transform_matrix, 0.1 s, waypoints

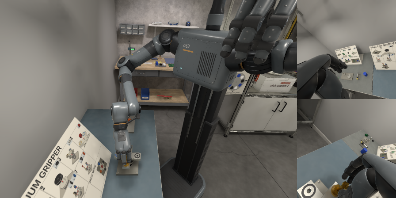R 515 -39 126, 1 -1 -100, 48 87 0, 24, tips 17 26 124, 25 67 124, 6 67 125, -13 40 66. L 436 256 659, 0 0 -100, -100 0 0, 96, tips 17 13 122, 29 -106 123, 6 -107 125, -18 -107 121. Base. Camera 743 333 700, -59 -62 -51, -74 67 4
right matrix: -0.875 0.484 0.008 0.515 0.484 0.875 -0.009 -0.039 -0.011 -0.004 -1.000 0.126; gripper: 0.024; thumb: 0.017 0.026 0.124; index: 0.025 0.067 0.124; middle: 0.006 0.067 0.125; ring: -0.013 0.040 0.066
left matrix: 0.000 -1.000 0.000 0.436 -1.000 0.000 0.000 0.256 0.000 0.000 -1.000 0.659; gripper: 0.096; thumb: 0.017 0.013 0.122; index: 0.029 -0.106 0.123; middle: 0.006 -0.107 0.125; ring: -0.018 -0.107 0.121
base: 0.000 0.000 0.000

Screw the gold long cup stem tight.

right matrix: -0.954 0.301 0.000 0.516 0.301 0.954 0.001 -0.039 0.001 0.001 -1.000 0.128; middle: 0.006 0.066 0.124
left matrix: -0.001 -1.000 0.000 0.434 -1.000 0.001 0.000 0.257 0.000 0.000 -1.000 0.659
